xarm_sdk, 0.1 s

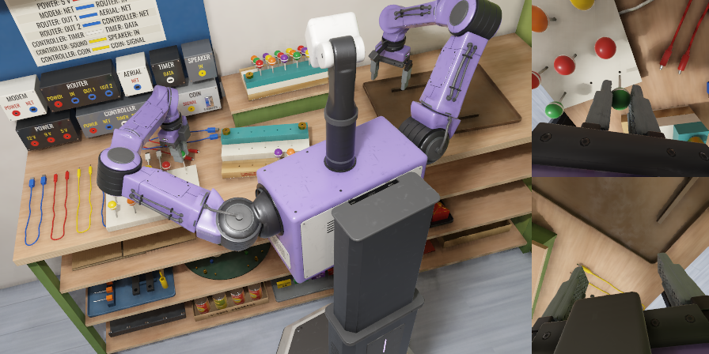R 441 -440 171, 0 0 -100, -90 -44 0, 94. L 556 242 106, 0 0 -100, 68 -73 0, 24. Base. Camera -591 426 1159, 64 -25 -73, -46 -89 -9
right.set_servo_cartesian([440.5, -439.5, 170.8, -179.9, 0.2, -64.2])
right.set_gripper_position(848)
left.set_servo_cartesian([555.6, 241.6, 106.0, 179.8, 0.1, 42.8])
left.set_gripper_position(220)
base.move(0.0, 0.0, 0.0)

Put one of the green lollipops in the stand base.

right.set_servo_cartesian([440.8, -439.5, 170.8, -179.9, 0.2, -64.3])
right.set_gripper_position(850)
left.set_servo_cartesian([555.6, 241.6, 112.4, 179.9, 0.2, 42.8])
left.set_gripper_position(167)
